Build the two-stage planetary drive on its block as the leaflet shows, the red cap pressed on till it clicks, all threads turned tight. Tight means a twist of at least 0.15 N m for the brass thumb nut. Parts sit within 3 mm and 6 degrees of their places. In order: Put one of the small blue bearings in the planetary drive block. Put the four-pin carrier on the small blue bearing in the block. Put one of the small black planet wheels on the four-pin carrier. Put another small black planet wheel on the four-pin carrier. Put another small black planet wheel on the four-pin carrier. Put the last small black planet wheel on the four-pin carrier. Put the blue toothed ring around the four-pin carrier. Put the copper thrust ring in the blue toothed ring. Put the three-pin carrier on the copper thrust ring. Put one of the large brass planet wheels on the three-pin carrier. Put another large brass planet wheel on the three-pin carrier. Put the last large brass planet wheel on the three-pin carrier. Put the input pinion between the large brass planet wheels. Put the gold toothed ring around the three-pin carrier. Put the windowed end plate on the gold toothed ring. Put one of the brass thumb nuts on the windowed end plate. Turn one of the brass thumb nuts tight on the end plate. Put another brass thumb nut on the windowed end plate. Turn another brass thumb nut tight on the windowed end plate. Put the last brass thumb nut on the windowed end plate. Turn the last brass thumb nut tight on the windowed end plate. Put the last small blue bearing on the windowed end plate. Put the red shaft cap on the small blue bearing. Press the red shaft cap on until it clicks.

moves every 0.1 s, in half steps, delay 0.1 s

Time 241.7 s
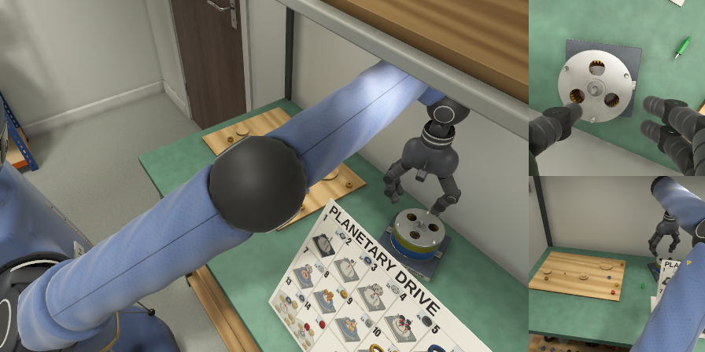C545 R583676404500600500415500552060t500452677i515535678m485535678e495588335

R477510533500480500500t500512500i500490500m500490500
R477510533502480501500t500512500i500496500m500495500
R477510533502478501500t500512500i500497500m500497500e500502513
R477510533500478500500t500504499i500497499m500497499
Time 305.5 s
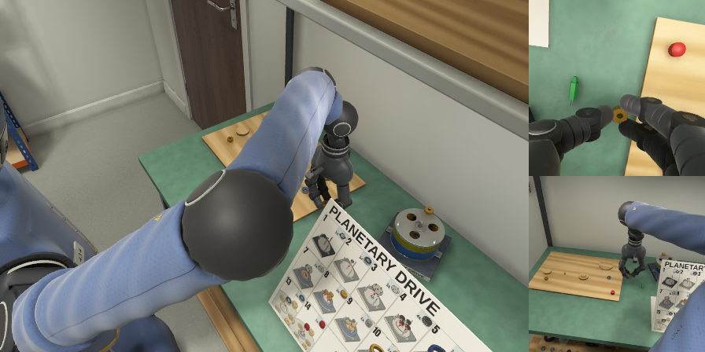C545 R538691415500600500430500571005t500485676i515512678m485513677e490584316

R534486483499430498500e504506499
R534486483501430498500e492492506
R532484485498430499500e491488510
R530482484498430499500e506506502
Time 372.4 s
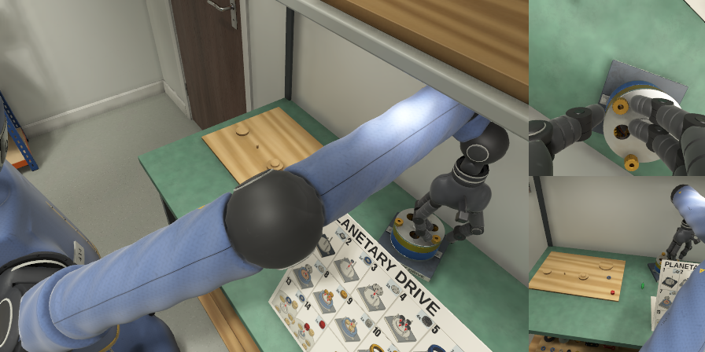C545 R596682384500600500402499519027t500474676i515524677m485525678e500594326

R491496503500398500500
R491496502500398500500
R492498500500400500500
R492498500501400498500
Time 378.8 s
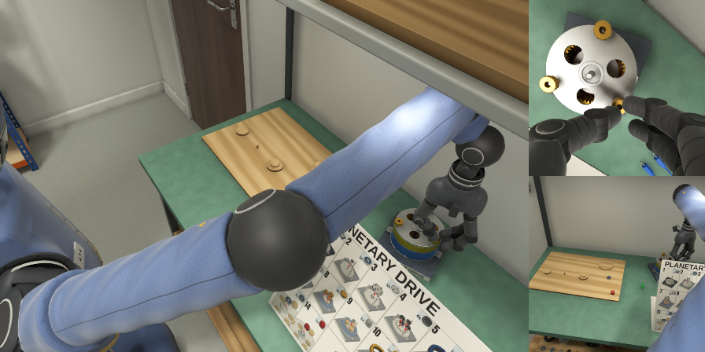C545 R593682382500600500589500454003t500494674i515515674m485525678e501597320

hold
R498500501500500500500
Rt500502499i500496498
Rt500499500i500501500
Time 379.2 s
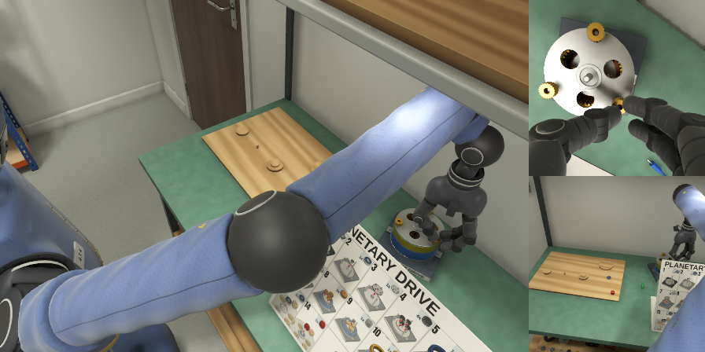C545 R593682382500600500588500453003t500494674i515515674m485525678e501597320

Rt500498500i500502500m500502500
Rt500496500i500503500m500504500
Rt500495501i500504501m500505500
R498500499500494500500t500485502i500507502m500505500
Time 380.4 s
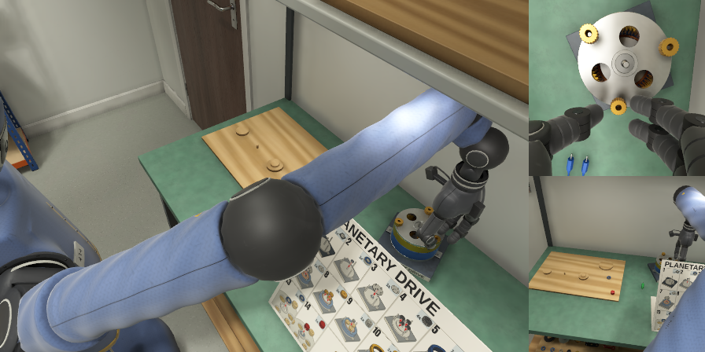C545 R595683381500600500579500562028t500473676i515524678m485525678e499594322

R503496505500404500500
R503496505500404500500
R503498505498402499500
R500498506498402499500
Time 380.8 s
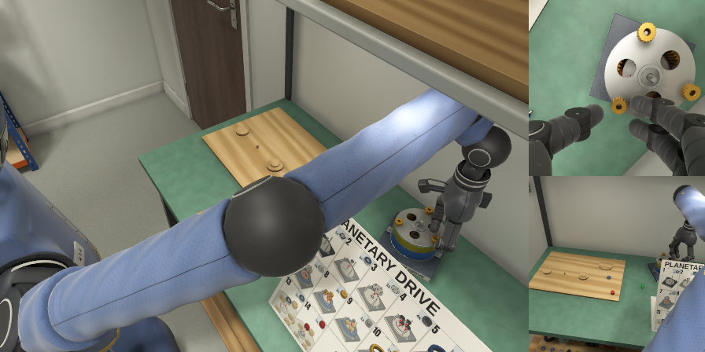C545 R596683382500600500519500598029t500473676i515525678m485525678e500594324

R498496506500404500500
R498496506500404500500
R498496508500402500500
R495496509498400499500
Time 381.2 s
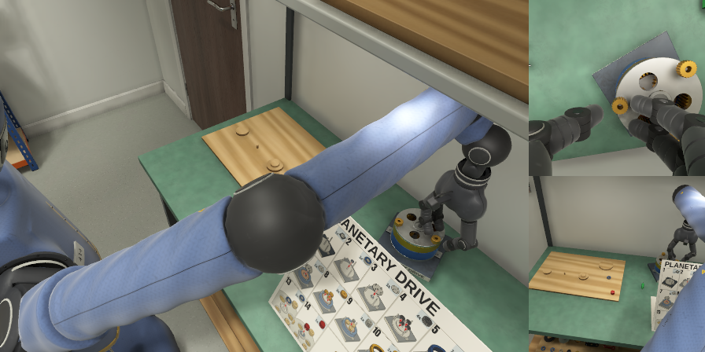C545 R596683383500600500451499587029t500473676i515525678m485525678e500595325

R494496506498400499500
R494496505500398500500
R494498505500398500500
R493498504500398500500
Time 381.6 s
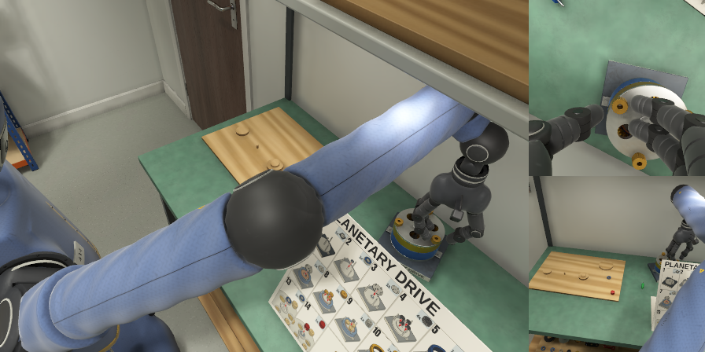C545 R596683384500600500405500531029t500473676i515525678m485525678e500594326

R490496505500400500500
R491496503500400500500
R491496502500398500500
R492496500500398500500
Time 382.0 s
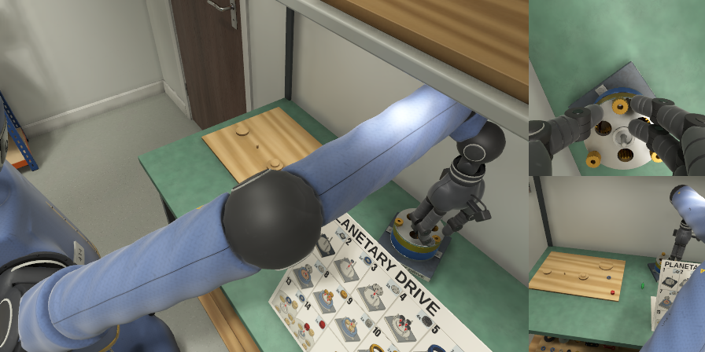C545 R594683385500600500409500459029t500473676i515525678m485525678e499594325

R492496500500400500500
R490498499500400500500
R490498497500398500500
R493496496500398500500
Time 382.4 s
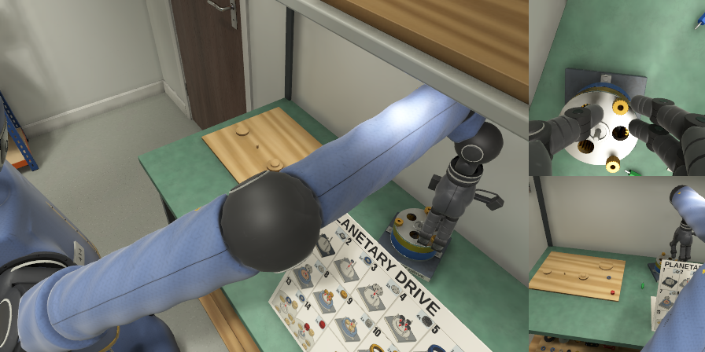C545 R593683384499600500460500408029t500473676i515525678m485525678e499593324

R495494496501400498500
R495496496501402498500
R494496494498404499500
R496496493498404499500
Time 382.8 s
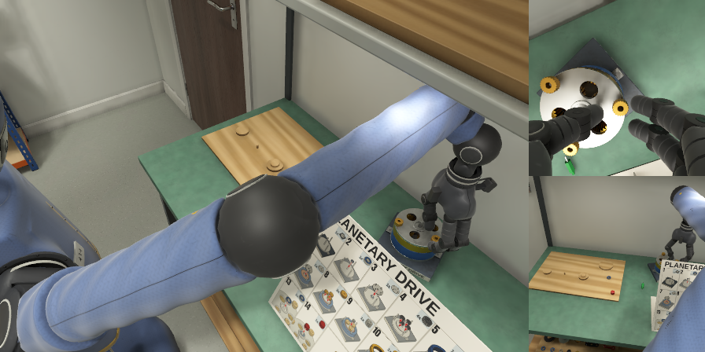C545 R592683383500600500530500405029t500473676i515525678m485525678e498593322

R497496495500410500500
R497496497500442500500
R498498499500478500500
hold
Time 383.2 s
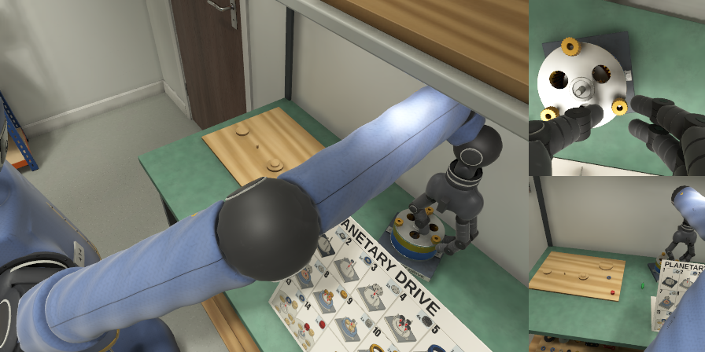C545 R593683382500600500567500426029t500473676i515525678m485525678e498593321

hold
Rt500504502i500496501
Rt500508499i500491497
Rt500509498i500491497
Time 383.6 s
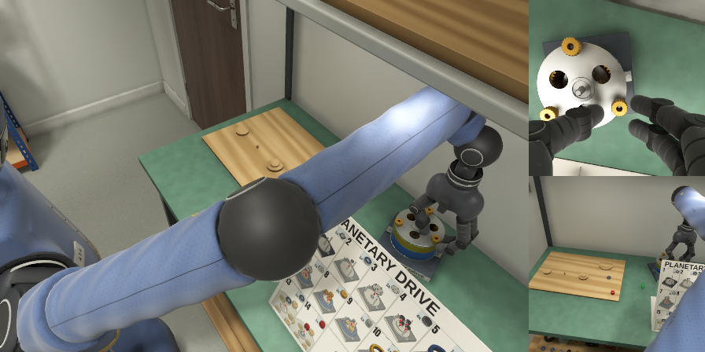C545 R593683382500600500567500426024t500476677i515522678m485525678e498593321

Rt500511497i500491497
Rt500509498i500491497
Rt500508498i500492497
R496496501t500508498i500492496
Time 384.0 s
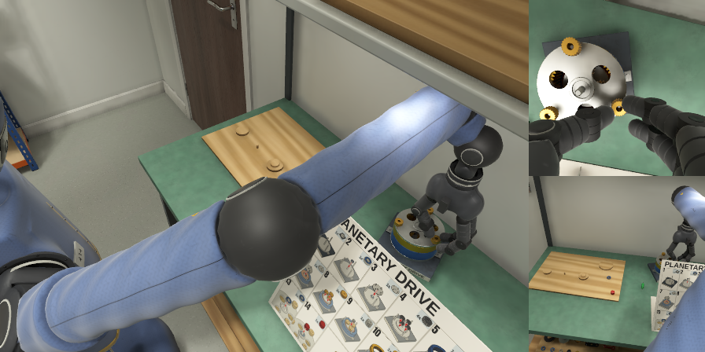C545 R593683382500600500567500426010t500487674i515514675m485525678e498593321

Rt500508498
Rt500506499
Rt500503500i500491496
hold
Rt500500501
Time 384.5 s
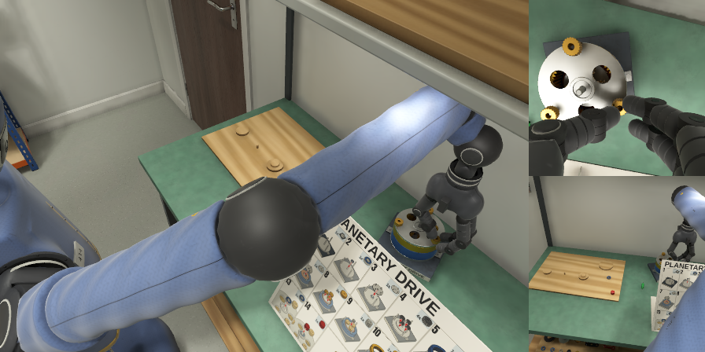C545 R593682382500600500567500426005t500492673i515515675m485525678e498593321

R496498501500506500500e513514506
R497498503500540500500e518524501
R496500505500578500500
R496500507500596500500
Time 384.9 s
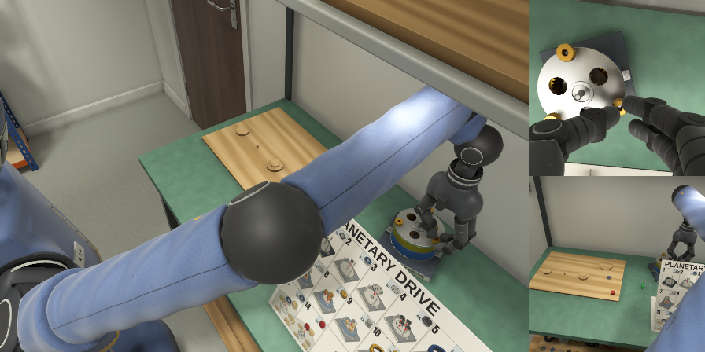C545 R593682383500600500544500410005t500492674i515515675m485525678e500595320

R498500508500600500500e514518508
R498500508500600500500e508508515
R500500508500600500500e507506517
R500500506500602500500e508508515
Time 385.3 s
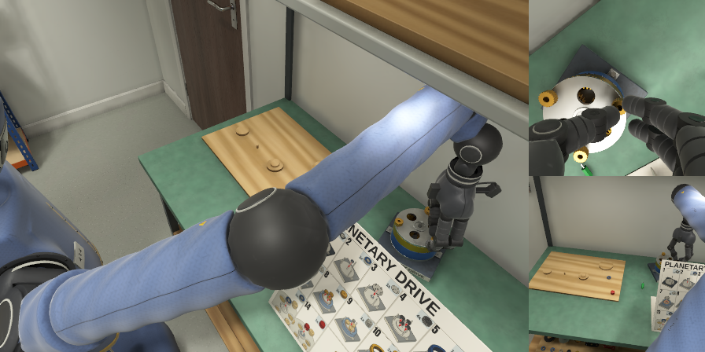C545 R593682384500600500474500403005t500492674i515515675m485525678e501597321

R502500507500602500500e508508515
R502500507500602500500e508510515
R503500505500602500500e509510513
R503500503500604500500e509510513
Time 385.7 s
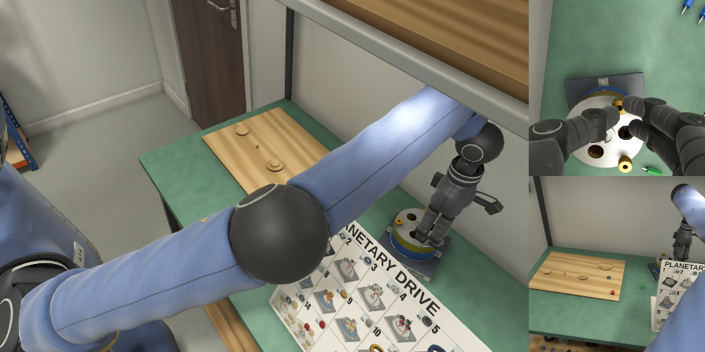C545 R594682384500600500416500445005t500492674i515515675m485525678e502597323

R503500503500604500500e509508513
R504500501500602500500e507508511
R504500501501602498500e508508509
R504500499501602498500e508510509
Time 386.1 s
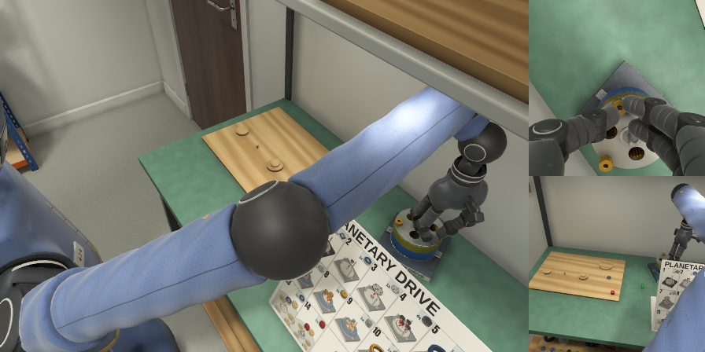C545 R595682384500600500401500516005t500492674i515515675m485525678e502597324

R504500499500602500500e508512509
R502500499500602500500e508510507
R503500497501602498500e506508502
R501500496501602498500e504508499
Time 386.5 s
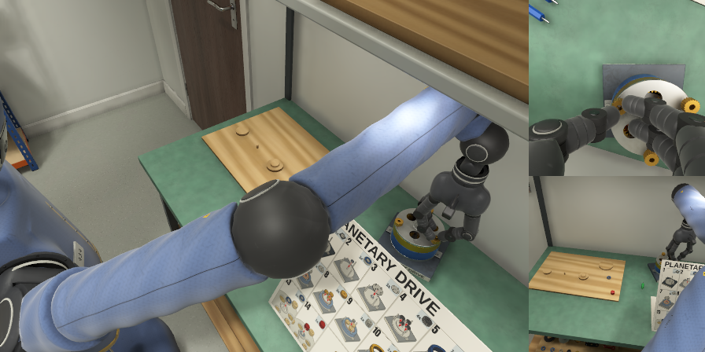C545 R596682383500600500438500578005t500492674i515515675m485525678e502597324

R501500496502600499500e506506500
R499500496502600499500e507506496
R499500496501598498500e506508495
R497500495500598500500e505508497
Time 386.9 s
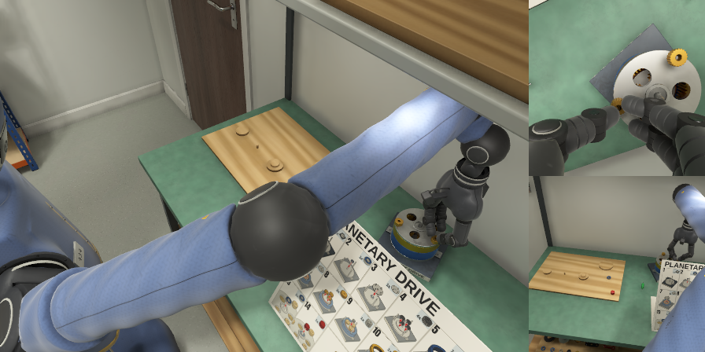C545 R596682382500600500504500600005t500491674i515514675m485525678e502597323

R495500494500598500500e506508495
R495500494501600498500e504508493
R493500496501600498500e502508492
R493500496502598499500e504506493
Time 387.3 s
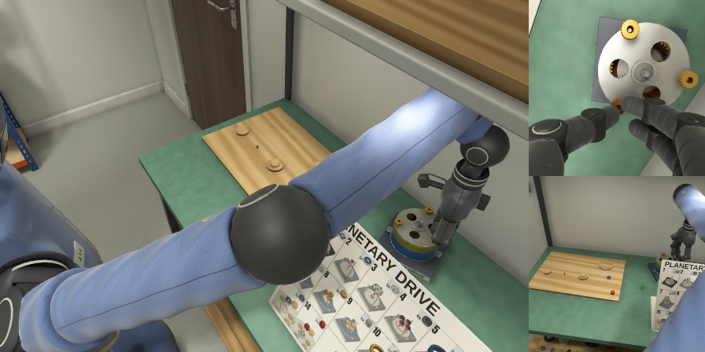C545 R595682381500600500569500573005t500491674i515514675m485525678e502597322

R492500498502598501500e504506493
R492500500500598500500e506508495
R491500501500598500500e505506497
R491500501501598498500e503504497
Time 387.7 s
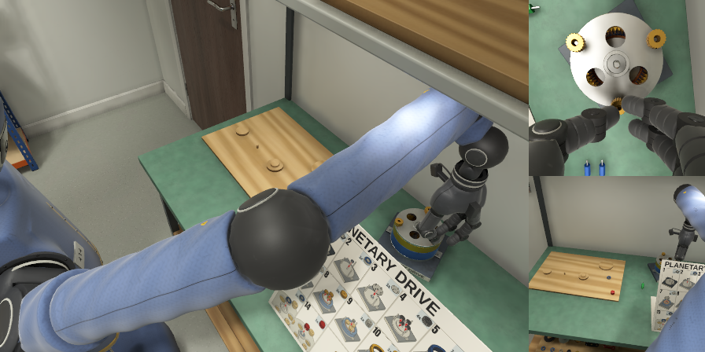C545 R594682381499600500599500511005t500492674i515514675m485525678e501597320

R491500502501598498500e504506499
R491500503500590500500e506508502
R493500502500556500500e508508502
hold
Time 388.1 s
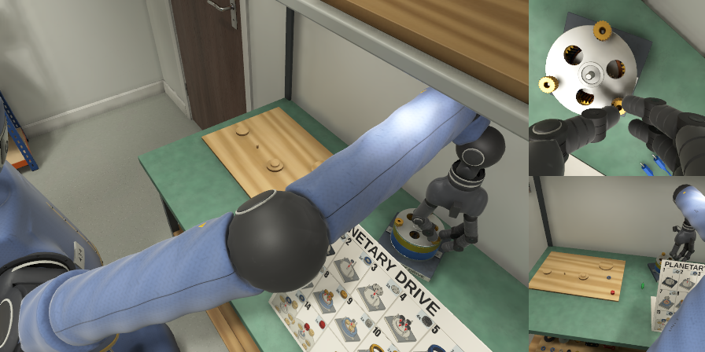C545 R593682382500600500589500455005t500492674i515515675m485525678e501597319

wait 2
Ri500496498
Ri500501500
Rt500498500i500502500m500502500
Rt500496500i500503500m500504500
Rt500494500i500504500m500505500
R498498499500494500500t500485502i500506501m500505500
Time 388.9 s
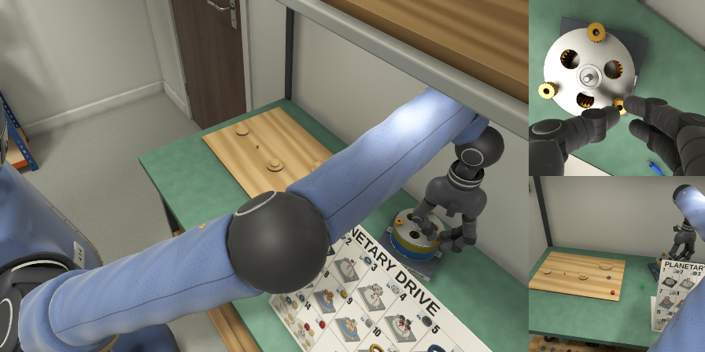C545 R593683382500600500589500454008t500491673i515517675m485527678e501597319

R500498500500462500500t500482503i500505502m500501500
R501496498500426500500t500485502i500504502m500498500e493486517
R502496499498406499500t500494501i500503502m500495500
R502494499499404498500m500495500
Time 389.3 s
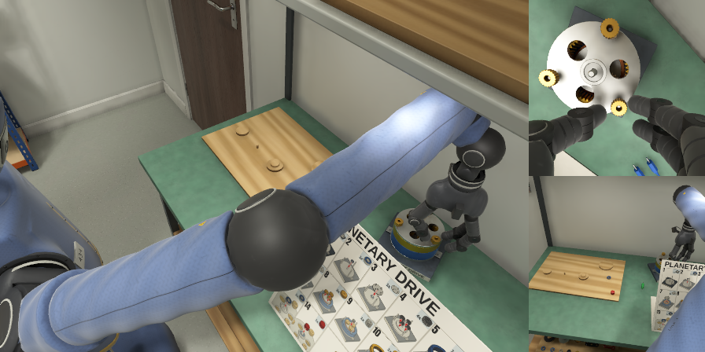C545 R593683381499600500599501487030t500473676i515522677m485529678e499594321

R502496499500404500500
R505496497500404500500
R504498501500402500500
R501498504500402500500i500501500
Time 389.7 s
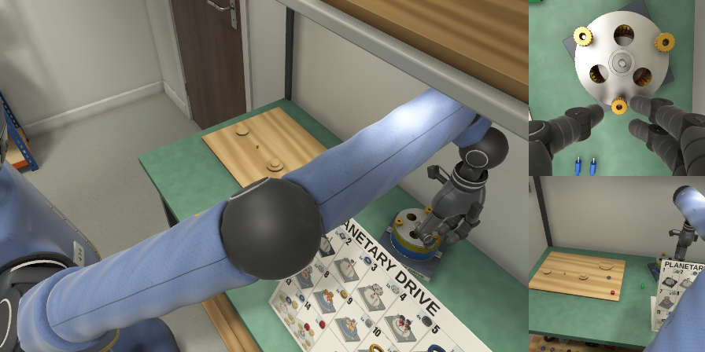C545 R595683381500600500584500554028t500474676i515524678m485525678e499594322

R501496504500402500500
R503496505498404499500
R503496505498404499500
R500498506500404500500
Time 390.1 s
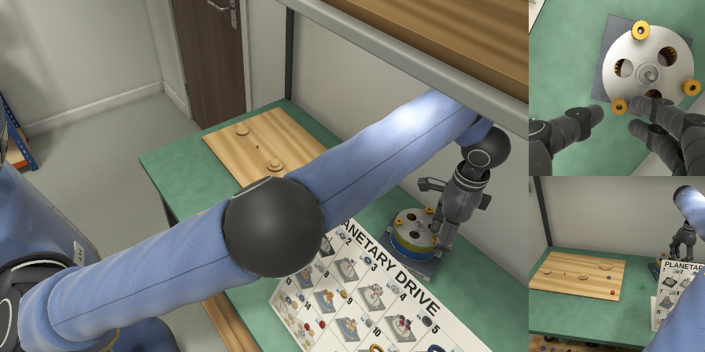C545 R596683382500600500528500596028t500474676i515525678m485524678e500594324

R498496506500402500500
R498496506500402500500
R498496508498402499500
R496498507498400499500
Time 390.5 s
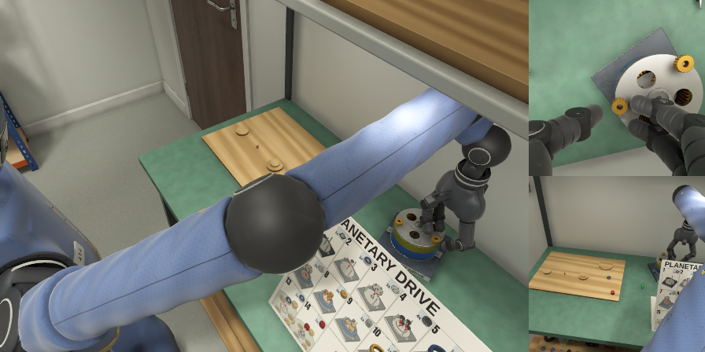C545 R596683383500600500459499591028t500474676i515525678m485524678e500595325

R496496507500400500500
R494496506500400500500
R492496506500400500500
R493496504500398500500
